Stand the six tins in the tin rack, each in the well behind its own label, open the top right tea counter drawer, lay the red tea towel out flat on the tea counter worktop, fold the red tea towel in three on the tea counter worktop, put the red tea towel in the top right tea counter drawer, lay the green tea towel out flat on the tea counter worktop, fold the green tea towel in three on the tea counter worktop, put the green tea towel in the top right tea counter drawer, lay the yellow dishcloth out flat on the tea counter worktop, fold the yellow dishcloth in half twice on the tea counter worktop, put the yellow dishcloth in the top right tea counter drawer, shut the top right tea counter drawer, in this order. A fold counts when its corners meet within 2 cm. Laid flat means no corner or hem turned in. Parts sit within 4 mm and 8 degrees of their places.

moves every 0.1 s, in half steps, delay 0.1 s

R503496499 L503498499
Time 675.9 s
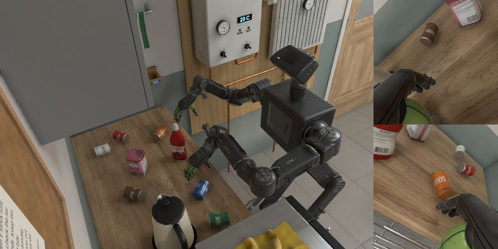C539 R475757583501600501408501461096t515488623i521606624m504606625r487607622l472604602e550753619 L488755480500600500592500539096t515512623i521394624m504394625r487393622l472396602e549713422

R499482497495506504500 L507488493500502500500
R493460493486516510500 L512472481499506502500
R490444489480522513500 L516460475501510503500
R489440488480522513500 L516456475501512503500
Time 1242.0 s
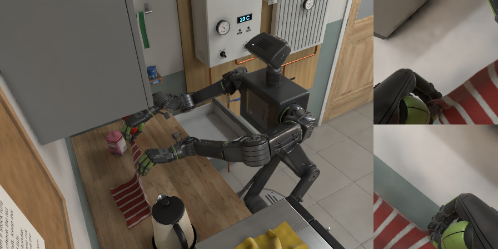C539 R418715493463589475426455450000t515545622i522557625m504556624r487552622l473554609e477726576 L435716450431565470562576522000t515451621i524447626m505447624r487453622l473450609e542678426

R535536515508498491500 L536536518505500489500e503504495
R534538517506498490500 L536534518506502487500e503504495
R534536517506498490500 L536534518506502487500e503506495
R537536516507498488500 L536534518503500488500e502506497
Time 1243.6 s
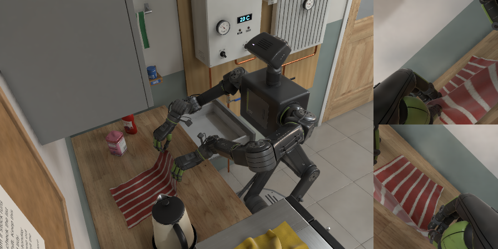C539 R450747508493600495420491441000t515545622i522557625m504556624r487552622l473554609e486740590 L467747466459590482586544527000t515451621i524447626m505447624r487453622l473450609e545681423

R541530518508498491500 L539528520503500488500
R539530520509498489500 L541528521504502486500e496504502
R541532518509498489500 L541526518506502487500e497504505
R542532519508500491500 L541528521506502487500e496508502
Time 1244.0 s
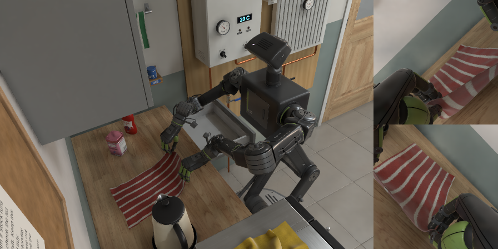C539 R459754513500600500421501439000t515545622i522557625m504556624r487552622l473554609e489743593 L476753471468594486590535528000t515451621i524447626m505447624r487453622l473450609e544683423

R542532519507500488500 L541530521504502486500e496512500
R539530520507498488500 L539528520504502486500e494510501
R539532520508498491500 L539532520504500486500e493514503
R541532518507498493500 L538532519503500488500e493516503
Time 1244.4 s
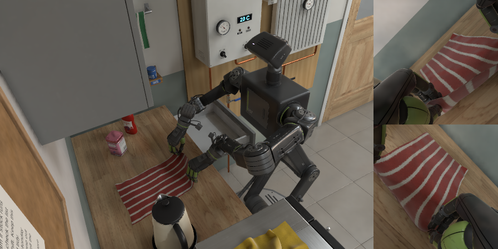C539 R468761517508599506421510439000t515545622i522557625m504556624r487552622l473554609e492745597 L485760475478597489593525528000t515451621i524447626m505447624r487453622l473450609e543685423

R541532518508498491500 L541532518503502488500e494514501
R536526518507498493500 L534526517505502489500
R521514508 L520514510
R508504503501500498500
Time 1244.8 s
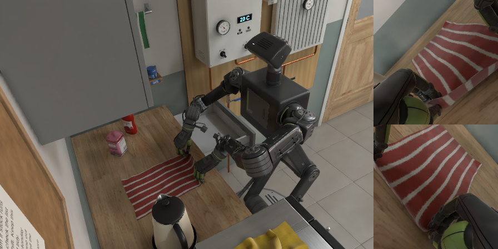C539 R476768521513599511423517439000t515545622i522557625m504556624r487552622l473554609e495747600 L492767479486599492595516528000t515451621i524447626m505447624r487453622l473450609e542688424

hold
hold
hold
hold
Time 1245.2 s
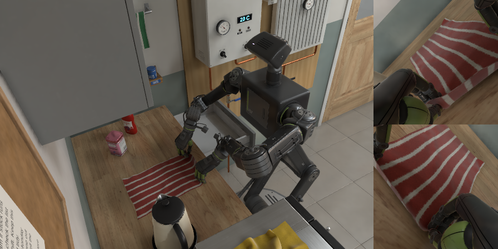C539 R476768521514598511423518439000t515545622i522557625m504556624r487552622l473554609e495747600 L492767479486599492595516528000t515451621i524447626m505447624r487453622l473450609e542688424

R501498498
hold
hold
R506498499498500503500 L507498500498500503500
R510498499495500504500 L513500499499500506500
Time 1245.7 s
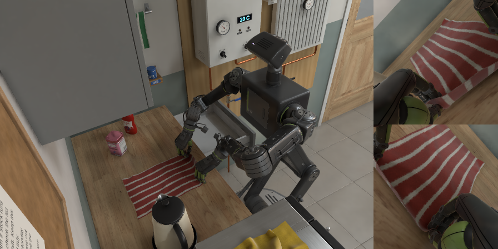C539 R476768521513599510423517439000t515545622i522557625m504556624r487552622l473554609e495748600 L493767479485598491595517528000t515451621i524447626m505447624r487453622l473450609e542689424

R514498500495500504500 L515500498499500506500
R514498500497500505500 L514500497497500508500
R513498499496500507500 L514500500497500508500
R513498499497500505500 L513500499499498506500m500507497
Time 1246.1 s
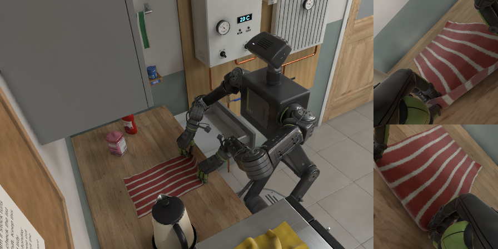C539 R478768520510599508422513438000t515545622i522557625m504556624r487552622l473554609e496748601 L495767478480598490594522527000t515451621i524447626m505447624r487453622l473450609e542690423

R510498499498500503500t501505498i499494498m501499500r500503500l499503500 L508500498t502490495i496511495m500502499r500495500l499496500
Rt500493502i499502500m500505501r500509500l500506500 L506500499499500502500t500507501i497499499m500494501r500488501l499488500
Rt500485503i499507500m500508501l500510500 L503498499t500519503i499490499m500489501r500486501l499485501
Rt500484502i500507500m500508500r500509500 Lt501521504i498489500m500488502r501492499l500491500
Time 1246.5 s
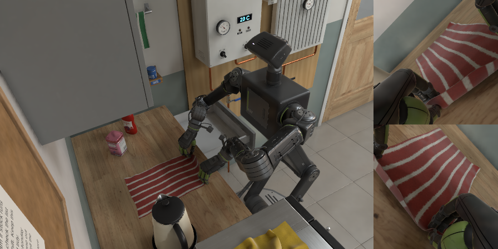C539 R479768520508600506422510438006t515539623i521560625m504561625r487559622l472560609e497749602 L496767478478597489593524528000t514457621i522442625m504442624r487442622l472440610e542692423

Rm500504500r500506500l500507500 Lt501520503i498490499m500490501r500493499l501493499
Rt500496500 Lt500507501i499496500m500497500
Lt500501500i500500501
Rt500494500i500506500m500506500r500506500l500507500 Lt500504500i500495501m500495500r500492500l500492500
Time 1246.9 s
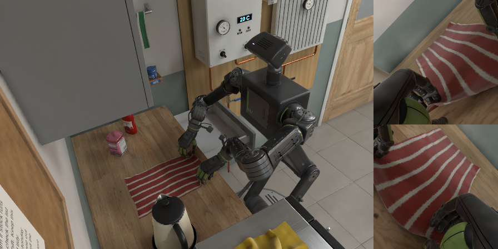C539 R479768520508599506422510438022t515528624i521565625m504565625r487565622l473567609e497749602 L496767478478597489593524528024t515473624i521434625m504434625r487435621l473433609e542692423

R504498500t500491500i500509500m500510500r500509500l500510500 L504498500t500507500i500492500m500492500r500490500l500490500
R508498503 L508498503
R511496505 L511498505
R513494506 L515494507
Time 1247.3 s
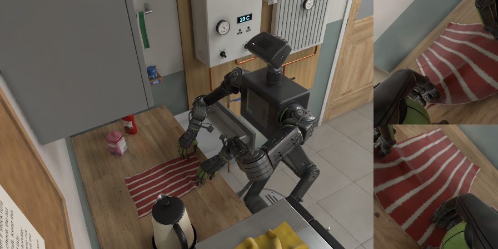C539 R480768521508600506422510438039t515520624i521574625m504574625r487574622l473577609e497749602 L497767479478597489593524528039t515480624i521426625m504426625r487426622l473423609e542692423

R515488507 L515488507
R515480507t500499500i500501500m500501500r500501500l500501500 L513480506t500502500i500499500m500499500r500499500l500499500e499482502
R508468505 L510468504
R503456502r500501500 L503456502t500501500m500499500
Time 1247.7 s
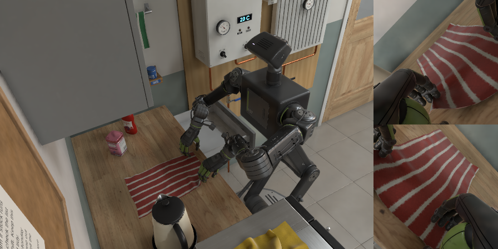C539 R482764522508600506422510438041t515519624i521574625m504575625r487575622l473578609e496749602 L499763480478597489593524528041t515481624i521425625m504425625r487425622l473423609e542689424

R498446496e468474480 L495446497
R491444492e456456484 L490444494
R486450492e456448491 L488452493
R482460491t500498500i500501500m500501500r500501500l500501500e463454498 L483460489t500501500i500499500m500499500r500499500l500499500
